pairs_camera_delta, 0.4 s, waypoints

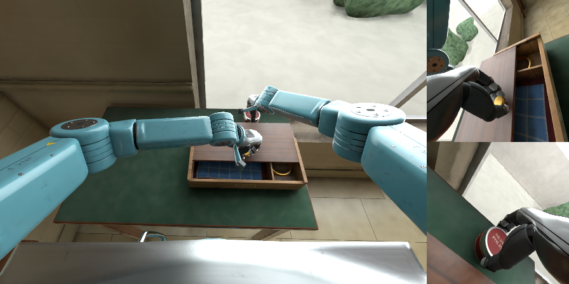R 163 -115 796, 0 53 85, 2 -85 53, 62, tips 15 9 125, 22 85 125, 4 86 126. L 114 40 626, 0 55 83, -83 47 -31, 17, tips 15 -30 124, 21 -62 126, 3 -64 125. Base. Head 0 57. Camera 1459, 0 -55 -83

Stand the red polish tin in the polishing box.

R: position x=+0 y=-7 z=-11 rotation rx=+0.1 ry=+0.0 rz=+0.0 grip=-15 thumb thumb_x=+0 thumb_y=+11 thumb_z=+0 index index_x=+0 index_y=-5 index_z=+0 middle middle_x=+0 middle_y=-6 middle_z=+0 | L: position x=-1 y=-1 z=+0 rotation rx=+0.1 ry=+0.0 rz=-0.1 grip=-15 thumb thumb_x=+0 thumb_y=-16 thumb_z=-5 index index_x=-1 index_y=+14 index_z=-5 middle middle_x=+1 middle_y=+6 middle_z=-2 | base forward=+0 left=+0 turn_left=+0.0
